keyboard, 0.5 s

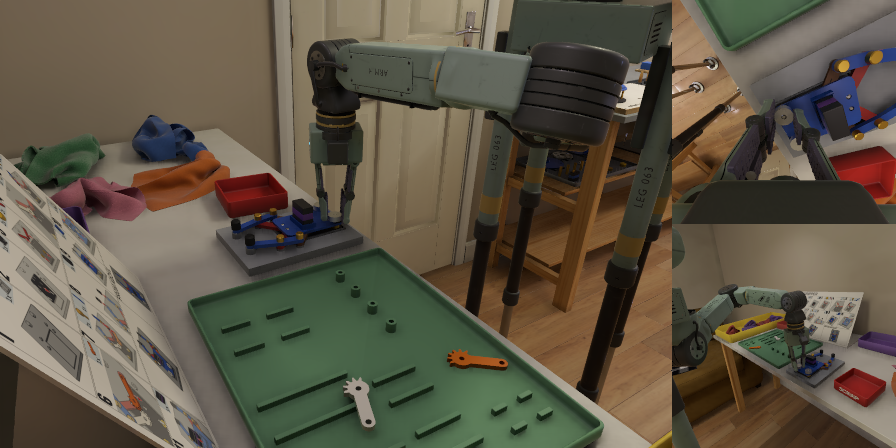R 1 382 810, -1 100 1, -100 0 -9, 22. Camera 436, 0 45 89, 100 -1 0

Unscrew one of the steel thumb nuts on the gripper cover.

> q60 x6
